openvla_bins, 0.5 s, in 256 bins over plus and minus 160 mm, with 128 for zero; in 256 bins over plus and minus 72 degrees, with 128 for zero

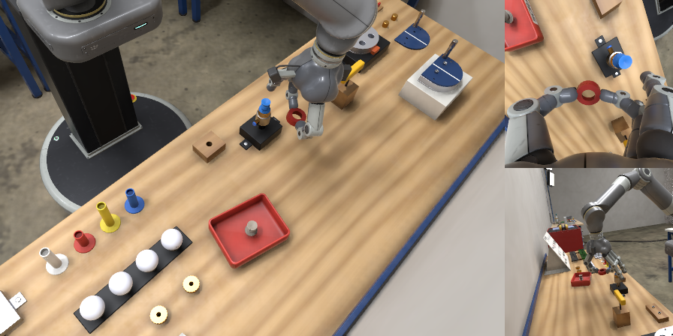R 95 -109 875, -22 52 82, -22 -85 48, 34, tips 0 -31 158, 30 97 175, 0 27 160, -30 99 175. Camera 809, 9 -51 -86

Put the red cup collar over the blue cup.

89 90 119 128 107 107 33 128 128 128 128 128 128 128 128 128 128 126 129
